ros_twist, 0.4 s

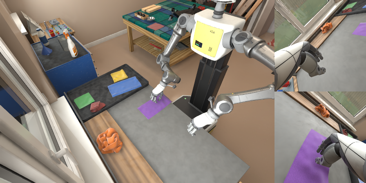R 545 -40 41, 1 0 -100, 99 -12 1, 18, tips 16 32 134, 25 66 135, 6 67 135, -11 67 131. L 616 375 201, 0 0 -100, -94 33 0, 30, tips 15 -28 135, 24 -74 136, 6 -74 135, -11 -74 132. Base. Camera 1142 609 1061, -37 -59 -72, -81 59 -7

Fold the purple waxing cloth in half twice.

right_twist: {linear: {x: -0.057, y: -0.062, z: 0.018}, angular: {x: 0.00, y: 0.01, z: 0.32}}
right_gripper: {position: 0.016}
right_thumb: {thumb_x: 0.000, thumb_y: 0.000, thumb_z: 0.000}
right_index: {index_x: 0.000, index_y: 0.000, index_z: 0.000}
right_middle: {middle_x: 0.000, middle_y: 0.000, middle_z: 0.000}
right_ring: {ring_x: 0.000, ring_y: 0.000, ring_z: 0.000}
left_twist: {linear: {x: 0.000, y: 0.000, z: 0.000}, angular: {x: 0.00, y: 0.00, z: 0.00}}
left_gripper: {position: 0.030}
left_thumb: {thumb_x: 0.000, thumb_y: 0.000, thumb_z: 0.000}
left_index: {index_x: 0.000, index_y: 0.000, index_z: 0.000}
left_middle: {middle_x: 0.000, middle_y: 0.000, middle_z: 0.000}
left_ring: {ring_x: 0.000, ring_y: 0.000, ring_z: 0.000}
cmd_vel: {linear: {x: 0.000, y: 0.000}, angular: {z: 0.000}}
